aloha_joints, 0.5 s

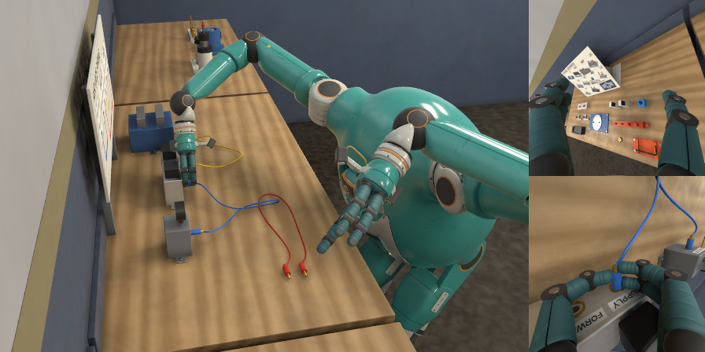R joints 105 109 -92 110 133 -51 -64, 471 -337 40, 20 53 -82, 27 78 57, 6, tips 0 -13 128, 12 8 130, -12 12 131. L joints 28 113 38 128 -107 84 -74, 501 360 332, 83 25 -50, -23 -67 -71, 126, tips 0 75 145, 12 -74 147, -12 -74 147. Torso joints 369. Base. Camera 934 906 859, -42 -75 -51, -87 49 0
[0.489, 1.967, 0.666, 2.229, -1.865, 1.468, -1.292, 1.00, 0.000, 0.075, 0.145, 0.012, -0.074, 0.147, -0.012, -0.074, 0.147, 1.836, 1.904, -1.606, 1.921, 2.314, -0.882, -1.126, 0.05, 0.000, -0.013, 0.128, 0.012, 0.008, 0.130, -0.012, 0.012, 0.131, 0.369, 0.000, 0.000, 0.000]

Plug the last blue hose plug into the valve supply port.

[0.489, 1.967, 0.666, 2.229, -1.865, 1.468, -1.292, 1.00, 0.000, 0.075, 0.145, 0.012, -0.074, 0.147, -0.012, -0.074, 0.147, 1.837, 1.908, -1.605, 1.926, 2.314, -0.884, -1.122, 0.20, 0.000, -0.022, 0.130, 0.012, 0.020, 0.130, -0.012, 0.021, 0.130, 0.369, 0.000, 0.000, 0.000]
